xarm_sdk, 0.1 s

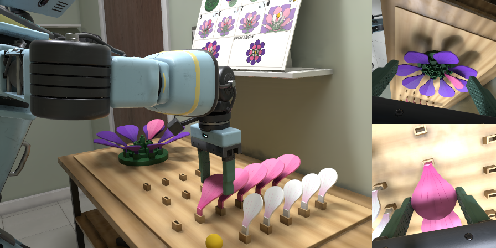R 400 -488 83, 1 0 -100, 0 100 0, 68. L 401 203 225, 2 -44 -90, 100 8 -2, 110. Base. Camera 4 -1014 351, 52 83 -21, 84 -53 -4
right.set_servo_cartesian([399.5, -488.3, 83.5, 180.0, 0.8, -179.9])
right.set_gripper_position(522)
left.set_servo_cartesian([400.9, 203.2, 225.3, -178.9, 26.3, 95.2])
left.set_gripper_position(850)
base.move(0.0, 0.0, 0.0)

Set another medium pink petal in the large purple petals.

right.set_servo_cartesian([399.5, -488.3, 85.5, 180.0, 0.8, -179.9])
right.set_gripper_position(446)
left.set_servo_cartesian([400.7, 203.0, 225.1, -178.9, 26.3, 95.2])
base.move(-0.1, -0.1, 0.0)
